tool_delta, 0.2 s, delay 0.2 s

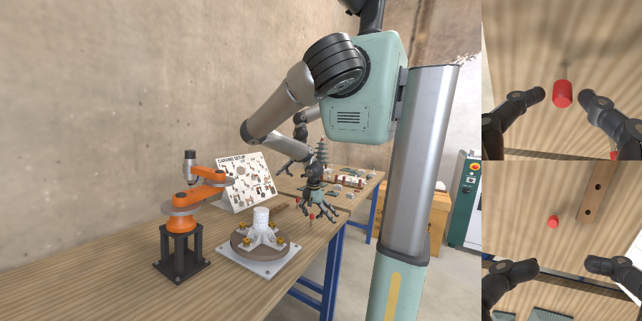R 315 315 1200, 0 100 0, -95 0 30, 39, tips 0 -29 129, 23 102 129, 0 28 131, -23 103 129. L 347 437 993, 13 96 23, -87 0 49, 31, tips 0 25 145, 23 -99 133, 0 -24 146, -23 -103 129. Base. Camera 496, 1 19 98, 100 -4 0

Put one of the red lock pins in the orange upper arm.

R500500500t500499500i500499501m500500500r500500500 L500500500500500500485t500491500i500497497m500508500r500500500 B500500500
